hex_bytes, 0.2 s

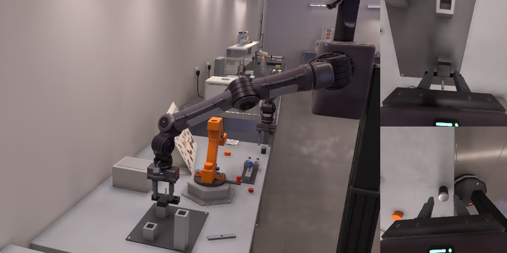R 452 670 1912, -7 97 -25, 96 0 -28, 49. L -77 640 1198, 1 100 5, -96 0 28, 50. Base. Camera 1525, 1 29 96, 100 -4 0

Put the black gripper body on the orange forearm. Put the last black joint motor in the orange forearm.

80E803820800800800A1E80D80384280C7FF8008C3800800800
